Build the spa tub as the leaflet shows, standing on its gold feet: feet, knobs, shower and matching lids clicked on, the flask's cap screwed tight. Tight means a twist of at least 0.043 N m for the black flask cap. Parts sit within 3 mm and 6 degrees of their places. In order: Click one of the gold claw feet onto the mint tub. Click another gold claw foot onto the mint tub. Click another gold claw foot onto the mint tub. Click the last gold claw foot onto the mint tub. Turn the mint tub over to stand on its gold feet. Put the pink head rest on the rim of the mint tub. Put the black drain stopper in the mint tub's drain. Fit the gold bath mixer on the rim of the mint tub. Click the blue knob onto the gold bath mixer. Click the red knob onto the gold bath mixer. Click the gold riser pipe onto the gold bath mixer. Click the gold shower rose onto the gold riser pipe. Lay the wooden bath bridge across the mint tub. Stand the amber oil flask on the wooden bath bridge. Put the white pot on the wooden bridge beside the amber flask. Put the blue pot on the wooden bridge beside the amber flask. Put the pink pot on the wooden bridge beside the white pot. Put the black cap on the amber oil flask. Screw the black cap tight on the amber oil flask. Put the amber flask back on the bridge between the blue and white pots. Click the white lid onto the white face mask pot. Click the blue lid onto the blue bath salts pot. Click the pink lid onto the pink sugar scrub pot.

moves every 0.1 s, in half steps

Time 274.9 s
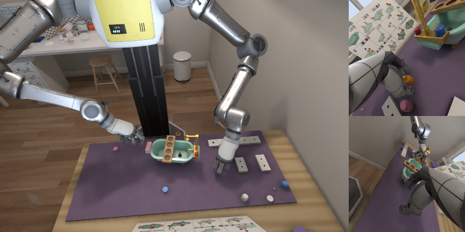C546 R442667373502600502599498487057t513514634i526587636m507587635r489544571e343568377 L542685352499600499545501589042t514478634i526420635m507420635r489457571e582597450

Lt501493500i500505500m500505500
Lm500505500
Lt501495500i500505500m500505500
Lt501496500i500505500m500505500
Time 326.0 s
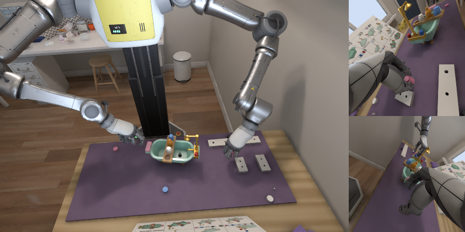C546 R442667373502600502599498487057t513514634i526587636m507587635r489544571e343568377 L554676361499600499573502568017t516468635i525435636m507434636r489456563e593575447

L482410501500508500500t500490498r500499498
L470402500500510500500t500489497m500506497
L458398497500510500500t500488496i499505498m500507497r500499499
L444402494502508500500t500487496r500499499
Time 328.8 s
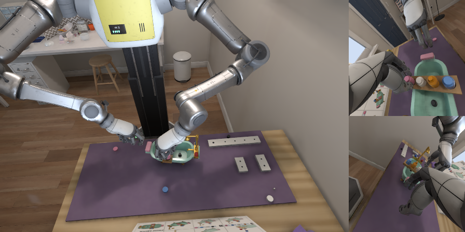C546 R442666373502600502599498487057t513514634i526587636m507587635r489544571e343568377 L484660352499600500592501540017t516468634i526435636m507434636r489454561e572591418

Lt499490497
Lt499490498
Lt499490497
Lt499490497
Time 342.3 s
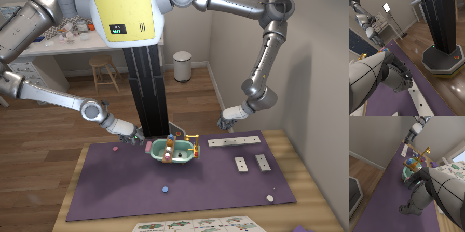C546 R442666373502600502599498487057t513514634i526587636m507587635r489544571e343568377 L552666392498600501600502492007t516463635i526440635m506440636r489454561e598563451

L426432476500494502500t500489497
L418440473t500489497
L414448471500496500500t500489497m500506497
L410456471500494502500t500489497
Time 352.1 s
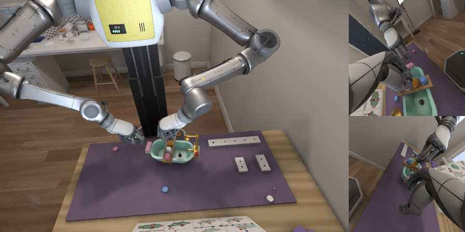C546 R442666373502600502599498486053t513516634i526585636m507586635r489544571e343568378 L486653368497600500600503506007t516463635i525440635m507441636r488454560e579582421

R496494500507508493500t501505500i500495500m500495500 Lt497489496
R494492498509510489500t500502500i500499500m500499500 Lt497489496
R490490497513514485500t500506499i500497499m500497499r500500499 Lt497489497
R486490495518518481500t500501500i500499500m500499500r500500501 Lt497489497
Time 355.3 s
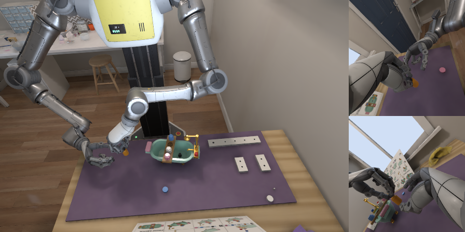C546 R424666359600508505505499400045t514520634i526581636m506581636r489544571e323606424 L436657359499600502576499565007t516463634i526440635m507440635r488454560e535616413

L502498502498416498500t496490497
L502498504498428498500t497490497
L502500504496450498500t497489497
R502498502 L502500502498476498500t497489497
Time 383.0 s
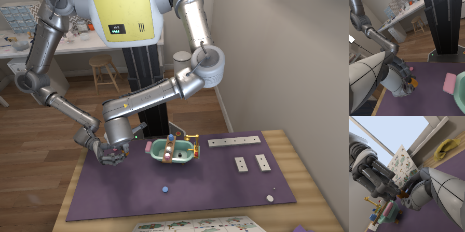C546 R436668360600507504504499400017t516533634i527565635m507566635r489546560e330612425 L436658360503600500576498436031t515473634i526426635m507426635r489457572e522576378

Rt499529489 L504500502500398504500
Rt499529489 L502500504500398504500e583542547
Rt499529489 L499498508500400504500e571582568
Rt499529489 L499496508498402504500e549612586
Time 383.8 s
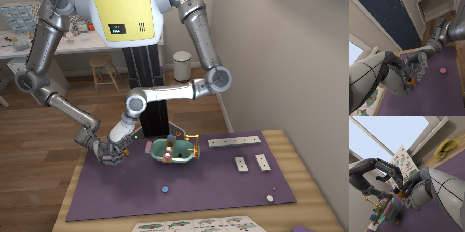C546 R436668360600507504504499400017t516533634i527565635m507566635r489546560e330612425 L436657360500600502570499572031t515473634i526426635m507426635r489457572e538610408

Rt499529489 L500498502496416500500
Rt499529489 L502500500496436500500
Rt499529489 L502500498498466498500
Rt499529489 L500498496
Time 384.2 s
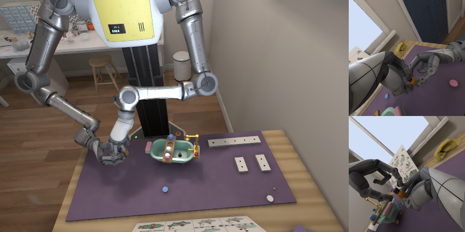C546 R436668360600507504504499400017t516533634i527565635m507566635r489546560e330612425 L437657359499600501538499592031t515473634i526426635m507426635r489457572e527622418

Rt499529489
Rt499529489 L502498500
Rt500529489
Rt500529489
Rt500529489i496486495 L502500502
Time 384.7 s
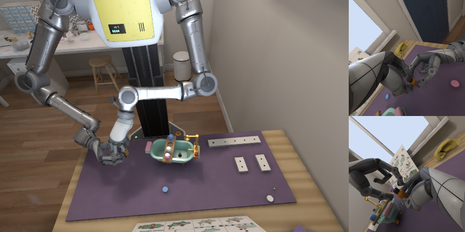C546 R436668360600507504504499400017t516533634i527565635m507566635r489546560e330612425 L437657359500600501538499592031t515473634i526426635m507426635r489457572e526622418

Rt500529489 L500504500
Rt500529489i497486495 L500506500
Rt500529489
Rt500529489
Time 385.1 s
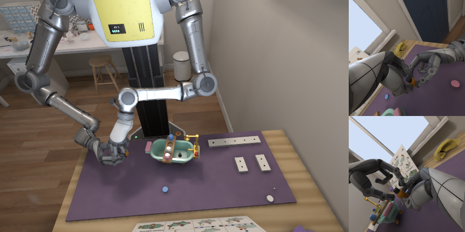C546 R436668360600507504504499400017t516533634i526566635m507566635r489546560e330612425 L436658359500600501538499592031t515473634i526426635m507426635r489457572e526622418

Rt499529489
Rt499529489
Rt499529489 Lt500499500i500502500m500502500
Rt499529489 Lt501497500i500505500m500505500
Rt499529489
Rt499529489 Lt500497500i500505500m500505500
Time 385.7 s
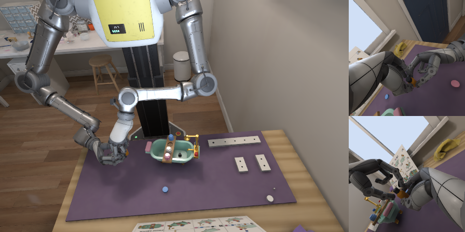C546 R436668360600507504504499400017t516533634i526566635m507566635r489546560e330612425 L436658359500600501538499592024t515470634i526430635m507430635r489457572e526622418

Rt499529489 Lt500497501i500505500m500505500
Rt499529489 Li500505500m500505500
Rt499529489 Lt501497500i500505500m500505500
Rt499529489 Lt501495500i500505500m500505500
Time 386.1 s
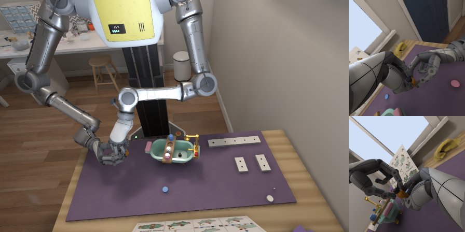C546 R436668360600507504504499400017t516533634i526566635m507566635r489546560e330612425 L436658359500600501538499592017t515468635i526435635m507435635r489457572e526622418

Rt499529489 Lt501495500i500505500m500505500
Rt499529489 Lt500498500i500505500m500505500
Rt499529489 Li500502500m500501500
Rt499529489 Lt501493498i499502499m499502499r500500499
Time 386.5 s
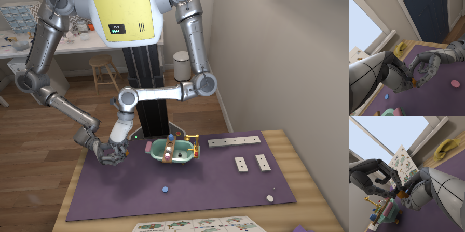C546 R436668360600507504504499400017t516533634i526566635m507566635r489546560e330612425 L436658359500600501538499592010t516466635i526440636m507440636r489457572e526622418

Rt499529489 Lt501488497i499503498m499503498r500500497
Rt499529489 Lt501486496i498505498m499505497
Rt499529489 Lt501487496r500500497
Rt499529489 Lt501488497i499507498m500505498r500500497
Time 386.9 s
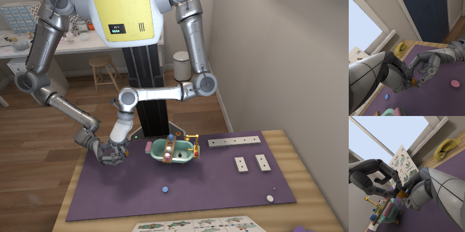C546 R436668360600507504504499400017t516533634i526566635m507566635r489546560e330612425 L436658359500600501538499592008t516464634i525439636m506441635r489457568e526622418

Rt499529489 Lt501488496r500500497
Rt499529489 Lt501488496r500500497
Rt499529489 Lt501488496r500499497
Rt499529489 L500498502500504500500t501488496r500499497
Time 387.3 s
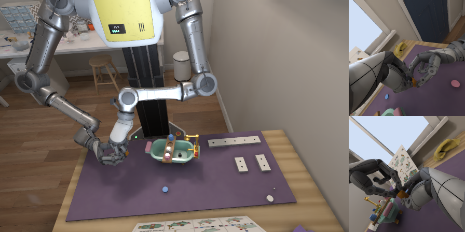C546 R436668360600507504504499400017t516533634i526566635m507566635r489546560e330612425 L436658359500600501538499592007t516464634i527440636m507441635r489457565e526622418

Rt499529489 L500498502500512500500t501488496r500499497
Rt499529489 L500498502500522502500t501488496e524482482
Rt499529489 L502498502500530502500t500488497r500499498
Rt499529489 L502498502500536502500t500488497
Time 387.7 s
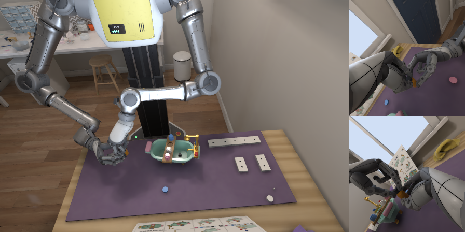C546 R436668360600507504504499400017t516533634i526566635m507565635r489546560e330612425 L436658359500600500552500586007t516464634i527439636m506442635r489455561e530619415

Rt499529489 L502498502500540500500t500488497m500503499r500498499
Rt499529489 L500498502500540500500t500488496i498507497
Rt499529489 L500498502502538502500t500488496m500502499
Rt499529489 L500498502502538502500t500488496
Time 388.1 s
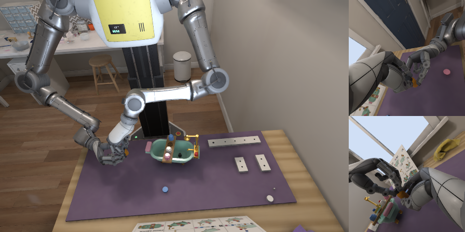C546 R436668360600507504504499400017t516533634i526566635m507565635r489546560e330612425 L436658359500600500574500567006t516463634i527439636m506443634r489454560e537612409

Rt499529489 L500498502502540502500t500488497i497508497m500501500
Rt499529489 L502498502502540502500t500489497
Rt499529489 L500498502500538500500t500489497m500499501e514446455
Rt499529489 L500498502500538500500t500488496i498509497
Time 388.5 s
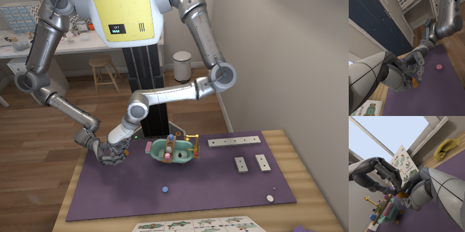C546 R436668360600507504504499400017t516533634i526565635m507565635r489546560e330612425 L436658359501600500591499542006t516463634i526438636m506445633r489454560e541602400

Rt499529489 L500498502502540502500t500488496m501498501
Rt499529489 L502498502502540502500t500488497
Rt499529489 L502498502502538500500t499489497
Rt499529489 L500498502502538500500t499489497i498510496
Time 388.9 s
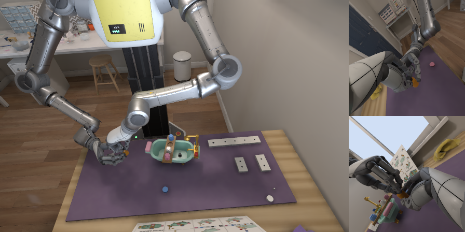C546 R436668360600507504504499400017t516533634i527565635m507565635r489546560e330612425 L436658359500600500599499514006t516463634i526438636m507444634r489454560e541590391

Rt499529489 L500498502502540500500t499489496
Rt499529489 L502498502500540500500t499489497
Rt499529489 L500498504500538500500t499489497
Rt499529489 L500498504502538500500t499489497
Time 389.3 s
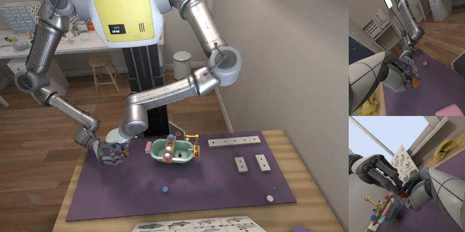C546 R436668360600507504504499400017t516533634i527565635m507565635r489546560e330613425 L435658359500600500599500485006t516463634i526438636m507443634r489454560e537579384

Rt499529489 L502498504502540500500t499489497
Rt499529489 L502498504500540500500t499489497
Rt499529489 L500498504500540500500t499489497
Rt499529489 L500498502502540498500t499489497m500499501
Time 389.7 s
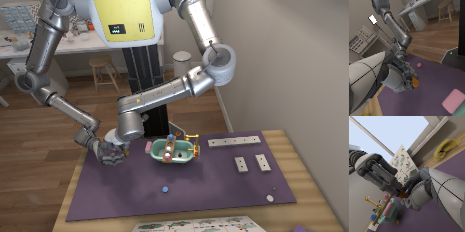C546 R436668360600507504504499400017t516533634i527565635m507565635r489546560e330613425 L435658359500600500590500456006t516463634i526439636m507443634r489454560e531577380

Rt499529489 L502498502502538498500t499489496
Rt499529489 L502498502500538500500t499489496
Rt499529489 L502498504500540500500t498491497i498509497
Rt499529489 L502498504500540498500t498492498
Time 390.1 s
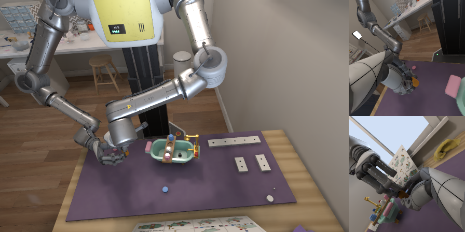C546 R436668360600507504504499400017t516533634i527565635m507565635r489546560e330613425 L435658359500600500573500432006t516463634i526438636m507442635r489454560e523577379

Rt499529489 L500498502500538498500t498491497
Rt499529489 L502498502500538498500t498489497i497510497
Rt499529489 L502498502500540500500t498489497
Rt499529489 L502500502500540500500t498491497i497509496e452492492
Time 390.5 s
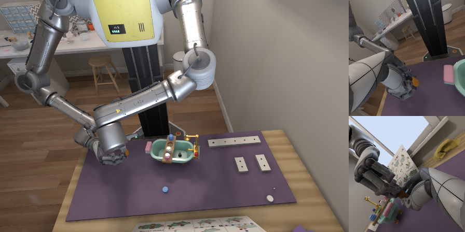C546 R436668360600507504504499400017t516533634i527565635m507565635r489546560e330613425 L435658360500600500550500414006t516463634i526438636m507442635r489454560e515577377

Rt499529489 L502500504498538498500t498492497i498509496
Rt499529489 L502498502498538498500t498491497
Rt499529489i497485494 L502498502500540498500t498489497
Rt499529489 L504498502500540498500t498488497i498510497
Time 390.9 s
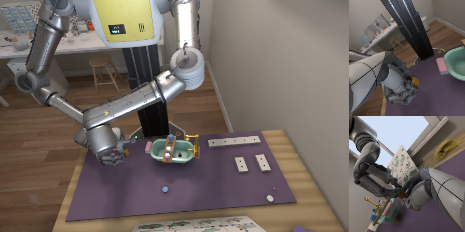C546 R436668360600507504504499400017t516533634i527565635m507565635r489546560e330613425 L435658360500600500523500403007t516463634i526438635m507443635r489454560e506576376

Rt499529489 L504498502500538500500t498489497
Rt499529489 L502498502498538500500t498489497i498511496
Rt499529489 L502498502498540498500t498490497
Rt499529489 L504498502500540498500t497490497e456490500
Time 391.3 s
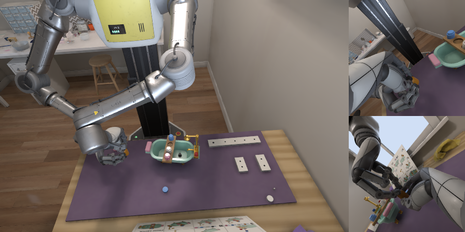C546 R436668360600507504504499400017t516533634i527565635m507565635r489546560e330613425 L436658360500600500494500400006t516462634i526438636m507443635r489454560e498575376

Rt499529489 L502498504500540500500t497490497i498510497
Rt499529489 L504498502498540500500t497490497
Rt499529489 L504498502498538500500t497490497i498511496
Rt499529489m499487494 L504498502498538498500t497490496i498512495
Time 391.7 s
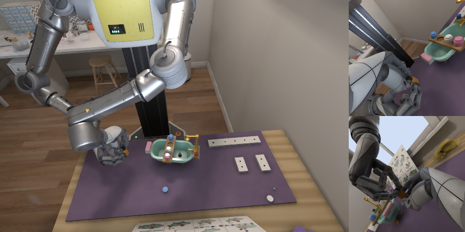C546 R436668360600507504504499400016t516533634i527565635m507565635r489546560e330613425 L436658360500600500465500406006t516462634i526437636m507443635r489454560e492574376

Rt499529489 L502498502500540498500t497490496
Rt498528489 L500498502500540500500t497490497i498510496
Rt498528489 L502498502498540500500t497490497e476490502
Rt498528489 L504498502498538500500t497491497i498511496
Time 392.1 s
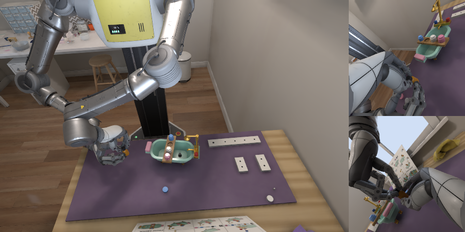C546 R436668360600507504504499400013t516535633i527565635m507564635r489546560e330613425 L436658360500600500439500421006t517462634i526437636m507443635r489454560e487572377

Rt498527490i496484494m499486494 L502498502500530500500t496491497
Rt501517493i497489496m500493497 L500498502500520500500t496491497m500501499
Rt499504499i498492498m500500501r500500501 Lt496492497
Rt498497502i499496499m500504502r500500502 L498498504498502502500t496492497
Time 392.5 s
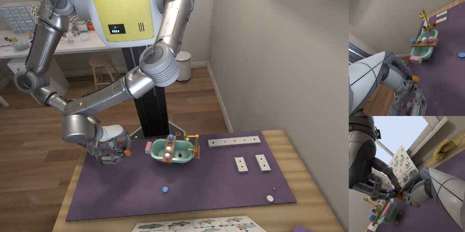C546 R435668359600507504504499400000t519552628i525561634m506553630r489546560e330612425 L437658360501600500428501431007t517462634i527436636m507442635r489454560e485572377

Rt497485507i501504502m501508505r500497508 Lt496492497
Rt498489506m501503504r500497510 Lt496492497
R506496504t496481506i501505501m501510503 Lt496492497
R498496502t497481503i500507500m500512501r500500504 Lt496493498i497510497
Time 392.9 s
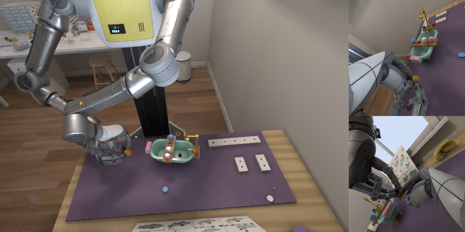C546 R436668360600507504504499400006t517540634i526565636m507560635r489543570e330612425 L436658360501600499427500431007t516462634i527437636m507442635r489454560e486571377

R490496501t497482500i500511499m500517500 Lt496491498i497511497
R482496501t498489499i500512499m500515500 Lt496492498i497511496
R480496500t499493499i500511500m500511500 Lt497493498i498509497m500499501
R482496501 Lt497493498
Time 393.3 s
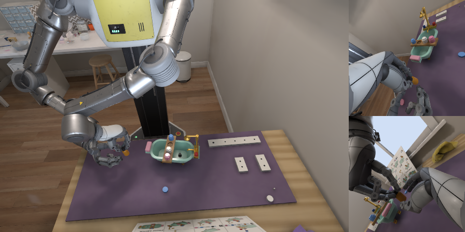C546 R432667359600507504504499400040t514523634i526578635m507579635r489544571e328610425 L436658360500600499428500431007t516463634i526438636m507442634r489454560e486572377

R488496501 Lt497493498
Lt497492498
Lt497492498
Lt498495499i498506498r500500501
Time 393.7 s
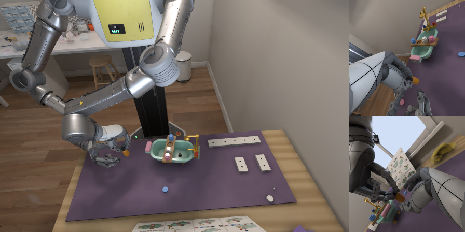C546 R430667359600507504504499400044t514521634i526581635m507581635r489544571e327609425 L436658360500600499428500431007t516463634i526438636m507442635r489454560e486572377

Lt498495499r500501502
Lt498494499
Lt498493498i499507498
Lt498491497i499508497m500501499
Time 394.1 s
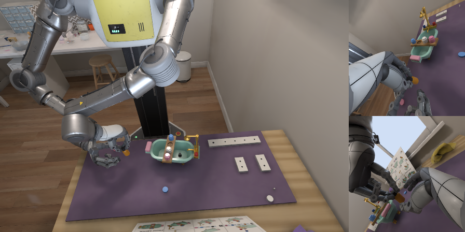C546 R430667359600507504504499400044t514521634i526581635m507581635r489544571e327609425 L436658360500600499428500431008t516464635i526438636m507442635r489454562e486572377

Lt498492497r500500499
Lt498492498i498508497
Lt498492498r499499499
L502498502500498500500t498492498
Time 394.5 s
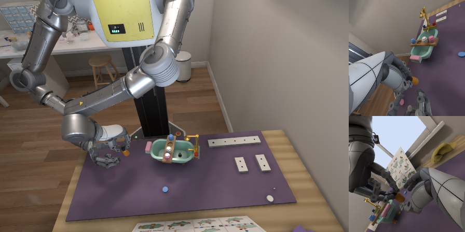C546 R430667359600507504504499400045t514521634i526581635m507581635r489544571e327609425 L436658360500600499428500431007t516464635i526438636m507442635r489454561e486572377

L502498502500492502500t498492497
L502498502500482504500t498492497
L504500502500474504500t498492497
L504500502500468506500t498492498m500500501
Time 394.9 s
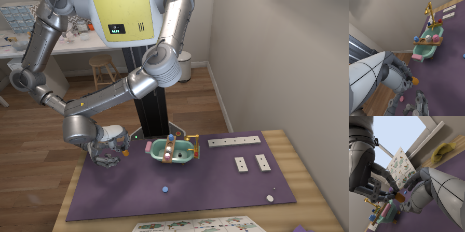C546 R430667359600507504504499400045t514521634i526581635m507581635r489544571e327609425 L436658360499600499436498423007t516463634i526438636m507442635r488454561e488572376

L504498502498464506500t498492498
L502498502498464506500t498492498e526500496
L504498502498466506500t498492498i498508497m500501499
L502496502498466506500t498491498i498509497r500500499
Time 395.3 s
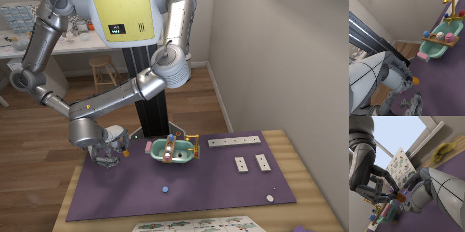C546 R430667359600507504504499400045t514521634i526581635m507581635r489544571e327610425 L436659360495600496459495409007t516464634i526438636m507442635r488454561e495573376

L502496502498466506500t498492498i498508497m500500499
L504498504498466506500t497492498
L504500504498466506500t497492498
R506498502 L504498502498466506500t497491497i498509497
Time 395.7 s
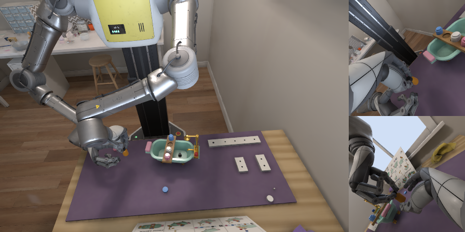C546 R430667359600507504504499400045t514521634i526581635m507581635r489544571e327610425 L436658360493600493484492402007t516464634i526439636m507442634r488454560e503574376

R514500503 L502498502496466506500t497492497i498508497
R520502504 L502498502496464506500t497492497e534502501
R524502504 L502498502496464506500t497493498
R526500504 L502498504496468504500t497491498
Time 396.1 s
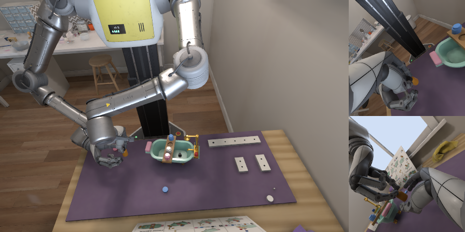C546 R434668360600507504505499400045t514521634i526581635m507581635r489544571e329611425 L436658360493599488511488401007t516464634i526439636m507442634r488454560e511575376

R522500504 L502498504498476504500t497490497i498509497m500501500
R516500503 L502498502498484502500t497492498i498508497m500500501
R512500503 Lt497492498
R510500503 Lt497493498
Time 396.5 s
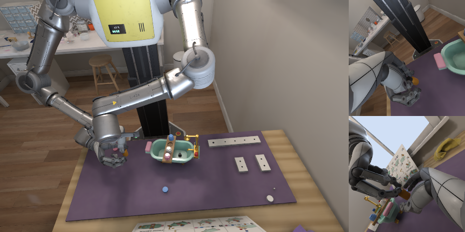C546 R437668360600507504504499400045t514521634i526581635m507581635r489544571e331613425 L436658360494599485524487404007t516464634i525438636m507442635r488454560e515576377

L502498502500500502500t497492497i499508497
Lt497492497
Lt497492498
Lt497492498m500500499
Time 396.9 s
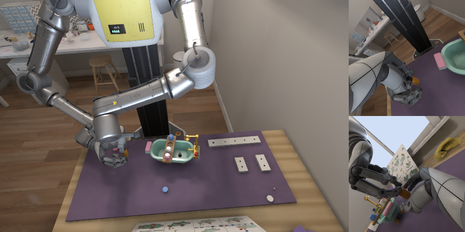C546 R438668360600507504504499400045t514521634i526581635m507581635r489544571e331614425 L436658360493599485524487404007t516464634i526439636m507442635r488454560e515576377

Lt498494499i498506498r500500501
Lt498494499m500499500
Lt498493498r501501502
Lt498491497i499507497m500501500
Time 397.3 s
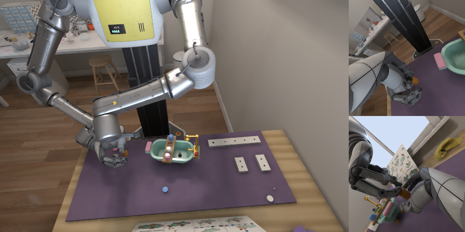C546 R438668360600507504504499400045t514521634i526581635m507581635r489544571e331614425 L436658360493599485524487404008t516464635i526438636m507441635r489454561e515576377

Lt498492498r501500500
Lt498492498r500499499
Lt498493498i498508498
Lt498492498
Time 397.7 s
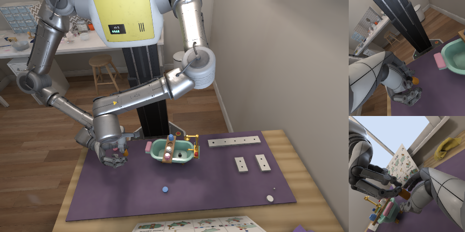C546 R438668360600507504504499400045t514521634i526581635m507581635r489544571e331614425 L436658360493599485524487404007t516463634i526438635m507442635r489454561e515576377

Rt501505500i500497500m500497500 Lt498492498
Rt501507500i500495500m500495500 Lt498492498
Ri500495500m500495500 Lt498492498
Rt501505500i500495500m500495500 Lt498492498
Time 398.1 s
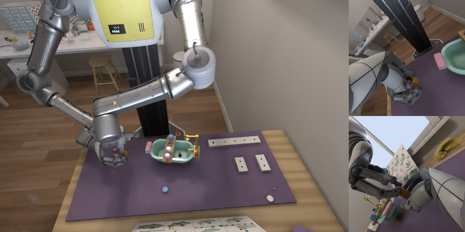C546 R438668360600507504504499400034t515527634i526577635m507577635r489544571e331614425 L436658360493599485524487404007t516463635i526439636m507442635r489453561e515576377

Rt501504500i500495500m500495500 Lt498492498
Rt501504500i500495500m500495500 Lt498492497m500499500
Rt501504500i500495500m500495500 Lt498492497i498508497
Rt501504500i500495500m500495500 Lt497492498m500501500
